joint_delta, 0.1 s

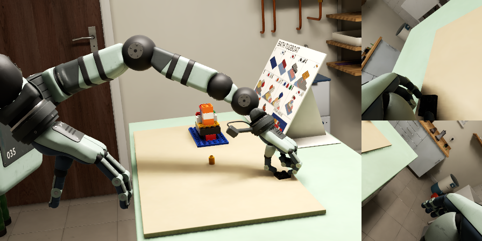R joints 158 69 53 103 77 -15 -68, 464 -372 213, 0 0 -100, 98 21 0, 81, tips 13 -10 103, 18 89 104, 3 89 105, -11 90 102. L joints 114 11 13 57 -1 -23 -28, 704 198 17, 0 0 -100, -94 33 0, 16, tips 14 -19 90, 14 -59 91, 5 -36 61, -8 -34 54. Torso joints 602. Base. Camera 748 -957 490, -23 94 -27, 97 22 -8

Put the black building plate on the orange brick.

L500500500501500500500485t500497499i500504499m500500499r500500499
